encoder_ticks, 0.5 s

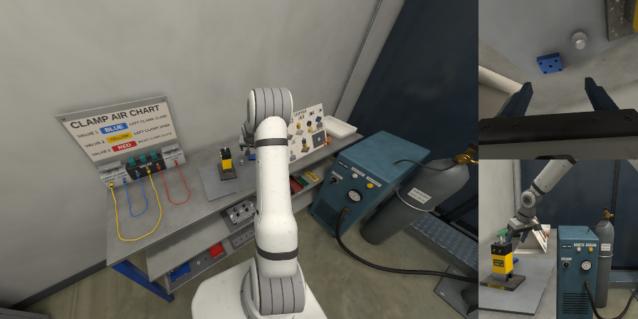R joints 19 37 97 -13 19 20, 683 -236 132, 42 -22 -88, 47 88 0, 80. Torso joints 548. Camera 1 118 727, 69 -29 -66, -39 -92 0
2268,2464,3154,1897,2262,2276,80,548

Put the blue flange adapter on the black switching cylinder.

2317,2517,3120,2124,2241,1928,80,548
